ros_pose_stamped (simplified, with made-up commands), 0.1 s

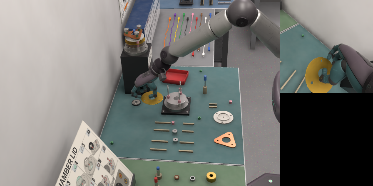R 686 72 135, 0 1 -100, 99 16 0, 18, tips 17 23 107, 18 69 108, 6 45 63, -10 43 56, -22 41 51. Base. Camera 308 1378 1180, 23 -77 -60, -97 -23 -8
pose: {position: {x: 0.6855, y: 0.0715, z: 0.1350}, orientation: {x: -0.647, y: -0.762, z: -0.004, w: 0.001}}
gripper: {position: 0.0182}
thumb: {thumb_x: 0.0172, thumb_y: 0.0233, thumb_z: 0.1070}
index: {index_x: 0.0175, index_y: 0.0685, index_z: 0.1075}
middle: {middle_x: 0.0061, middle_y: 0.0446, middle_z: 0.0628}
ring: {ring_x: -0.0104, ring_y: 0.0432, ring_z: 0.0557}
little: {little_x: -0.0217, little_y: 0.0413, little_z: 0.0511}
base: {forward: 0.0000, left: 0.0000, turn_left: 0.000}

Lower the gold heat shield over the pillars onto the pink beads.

pose: {position: {x: 0.6669, y: 0.0478, z: 0.1434}, orientation: {x: -0.702, y: -0.712, z: 0.001, w: 0.002}}
gripper: {position: 0.0030}
thumb: {thumb_x: 0.0169, thumb_y: 0.0265, thumb_z: 0.1053}
index: {index_x: 0.0181, index_y: 0.0637, index_z: 0.1066}
middle: {middle_x: 0.0061, middle_y: 0.0446, middle_z: 0.0627}
ring: {ring_x: -0.0106, ring_y: 0.0435, ring_z: 0.0554}
little: {little_x: -0.0213, little_y: 0.0413, little_z: 0.0512}
base: {forward: -0.0001, left: 0.0000, turn_left: 0.000}
